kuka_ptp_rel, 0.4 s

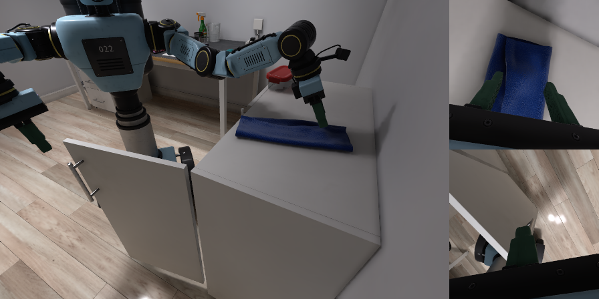R joints 91 32 -81 86 94 -89 29, 517 -126 855, 6 19 -98, 43 -89 -15, 0. L joints 77 17 25 41 -34 -89 23, 621 569 874, 27 40 -88, 84 -54 1, 63. Torso joints 97. Camera 1031 169 1155, -76 23 -61, 29 96 -1

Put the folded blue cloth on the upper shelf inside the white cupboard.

L: PTP_REL {A1 2.04, A2 3.34, A3 -0.42, A4 -14.06, A5 -0.17, A6 10.27, A7 5.43}
